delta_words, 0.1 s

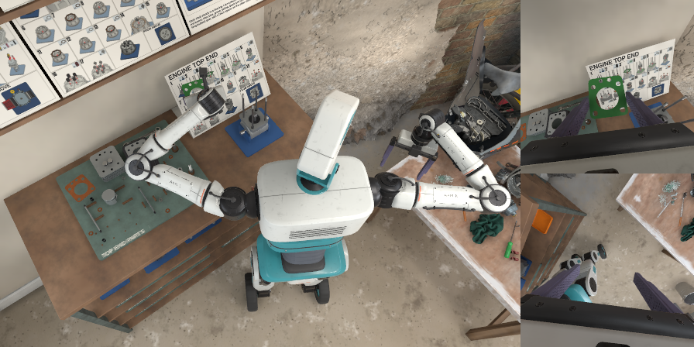R 549 1286 669, -8 98 -19, 91 0 -41, 128. L -200 1128 877, -29 71 64, 91 0 41, 87. Base. Camera 1465, 2 89 45, 100 -2 0

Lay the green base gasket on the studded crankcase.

R right 0 tipaway 0 L right 50 down 3 away 22 tipnear 1 ccw 2 tipright 3 close 10 B500500500
